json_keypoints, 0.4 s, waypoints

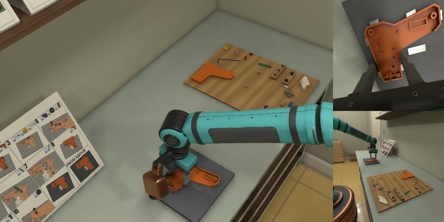R 515 357 44, 0 0 -100, -95 -30 0, 54. Camera -66 717 1060, 60 -34 -73, -53 -85 -4
{"arm": {"points": [515.0, 357.5, 163.5, 550.0, 367.9, 43.5, 479.7, 345.9, 43.6]}}

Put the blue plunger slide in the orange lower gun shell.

{"arm": {"points": [522.5, 284.1, 209.4, 548.0, 285.4, 89.4, 497.5, 281.7, 89.3]}}
